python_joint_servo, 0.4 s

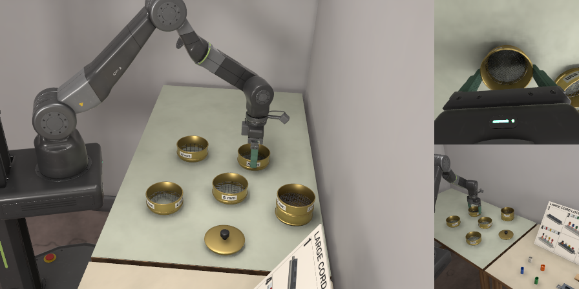R joints -4 56 69 0 55 21, 659 -25 33, 0 0 -100, -29 -96 0, 105. Torso joints 423. Base. Camera 245 -1250 878, 19 82 -53, 98 -21 3
arm.servo_j([-0.068, 0.976, 1.210, -0.004, 0.953, 0.369])
arm.gripper.move(0.105)
torso.move(0.423)
base.move(0.000, 0.000, 0.000)

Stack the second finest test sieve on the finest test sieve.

arm.servo_j([-0.068, 0.974, 1.207, -0.005, 0.960, 0.369])
arm.gripper.move(0.095)
